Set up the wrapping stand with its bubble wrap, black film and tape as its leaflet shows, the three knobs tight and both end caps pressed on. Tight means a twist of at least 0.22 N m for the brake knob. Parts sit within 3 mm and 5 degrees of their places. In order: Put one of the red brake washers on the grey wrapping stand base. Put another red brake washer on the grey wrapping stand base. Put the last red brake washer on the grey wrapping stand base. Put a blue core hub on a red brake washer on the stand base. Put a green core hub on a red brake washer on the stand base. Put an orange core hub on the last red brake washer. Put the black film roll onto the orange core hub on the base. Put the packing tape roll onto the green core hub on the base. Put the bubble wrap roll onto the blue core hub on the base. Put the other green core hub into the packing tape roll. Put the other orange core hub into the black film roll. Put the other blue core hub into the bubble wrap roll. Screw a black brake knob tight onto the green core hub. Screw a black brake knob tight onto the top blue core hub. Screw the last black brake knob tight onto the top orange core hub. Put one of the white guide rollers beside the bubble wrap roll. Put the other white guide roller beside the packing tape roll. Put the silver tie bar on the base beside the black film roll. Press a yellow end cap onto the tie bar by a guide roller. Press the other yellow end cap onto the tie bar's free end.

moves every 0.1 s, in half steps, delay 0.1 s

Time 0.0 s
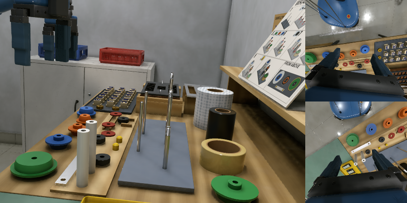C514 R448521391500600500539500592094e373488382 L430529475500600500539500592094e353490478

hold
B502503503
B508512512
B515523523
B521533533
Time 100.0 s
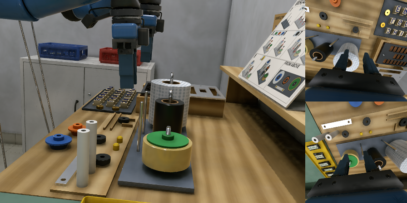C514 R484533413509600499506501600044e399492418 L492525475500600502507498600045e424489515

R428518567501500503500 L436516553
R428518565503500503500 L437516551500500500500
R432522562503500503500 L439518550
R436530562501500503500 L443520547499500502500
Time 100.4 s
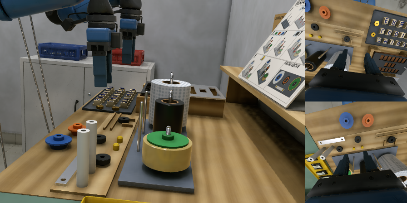C514 R468537428507600499506501600044e385490415 L478529487501600502507498600052e408492524

R443536556501500503500 L449522543
R449542548502500505500 L453524539498500499500
R463552536 L455526535
R476558526501500503500 L458526532
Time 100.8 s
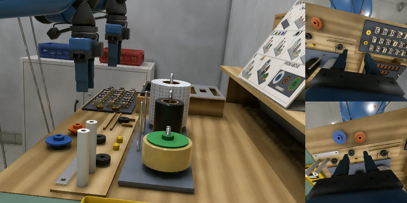C514 R456546439504600499506501600044e379489410 L466534496501600500506500600052e394491531

R483556519501500503500 L464526528
R490552513501500503500 L467526525
R496546509501500503500 L472524519
R498540506501500503500 L477522514
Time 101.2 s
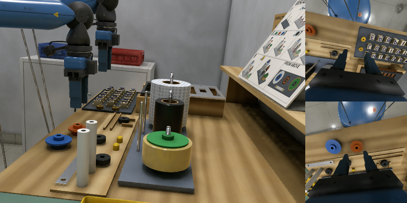C514 R452558443502600499506501600044e380489409 L458540502501600500506500600052e385489535

R498534504 L480518511499500502500
R497528501 L485516509
R498518499501500503500 L491512505
R498512499 L494506504
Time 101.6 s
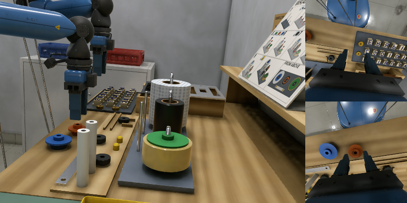C514 R452566443500600499506501600044e382489410 L454544505500600500507500600052e381487536

L497502501
hold
L500500500
hold
